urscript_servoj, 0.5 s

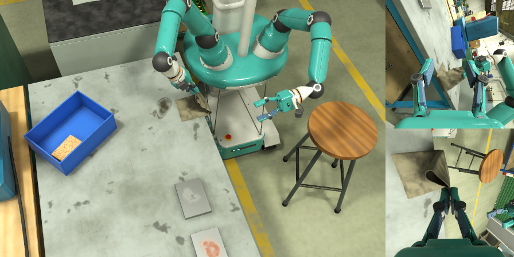R joints 29 9 85 10 91 -29, 391 -362 982, 0 52 -85, 0 85 52, 3. L joints -18 49 75 73 58 135, 577 -160 1000, 4 -98 -17, -34 -17 92, 60. Torso joints 405. Camera 1357 -680 2222, -53 17 -83, 30 96 1
servoj([0.5018, 0.1650, 1.4778, 0.1761, 1.5960, -0.5067]) # right
rq_move(248) # right
servoj([-0.3068, 0.8504, 1.3127, 1.2789, 1.0154, 2.3525]) # left
rq_move(97) # left
set_torso([0.405])

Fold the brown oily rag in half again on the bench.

servoj([0.5765, 0.2205, 1.4368, 0.2423, 1.6434, -0.5789]) # right
rq_move(240) # right
